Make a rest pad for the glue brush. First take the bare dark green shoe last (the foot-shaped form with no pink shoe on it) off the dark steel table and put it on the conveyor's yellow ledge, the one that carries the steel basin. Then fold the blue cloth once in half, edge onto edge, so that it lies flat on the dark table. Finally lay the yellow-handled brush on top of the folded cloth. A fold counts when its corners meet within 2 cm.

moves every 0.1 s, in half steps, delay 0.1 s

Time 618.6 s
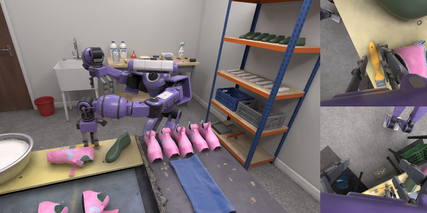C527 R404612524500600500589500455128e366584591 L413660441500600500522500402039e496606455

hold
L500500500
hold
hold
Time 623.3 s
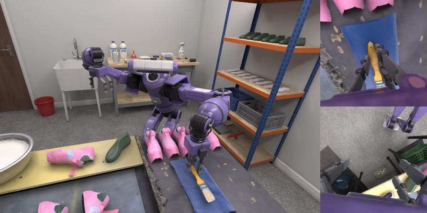C527 R404612524500600500589500455128e366584592 L547654398500600501595500530022e594594468

L500522500
L500520500498500499524
L500512500
hold
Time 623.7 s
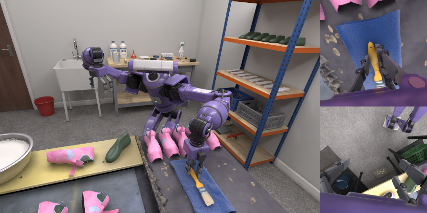C527 R404612524500600500589500455128e366584592 L547659398500600500595500530022e594595468

hold
hold
hold
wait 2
L500480500
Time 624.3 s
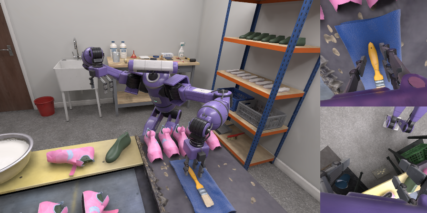C527 R404612524500600500589500455128e366584592 L547659398500600500595500530046e594595468

L500458500
L503434503
L510422509502500501540
L523416518500500500540
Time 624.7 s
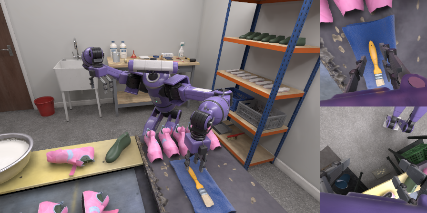C527 R404612524500600500589500455128e366584591 L548648398500600500595500530046e594593468

L537420529500500500540
L548428539500500500540
L555438543502500501535
L555448543
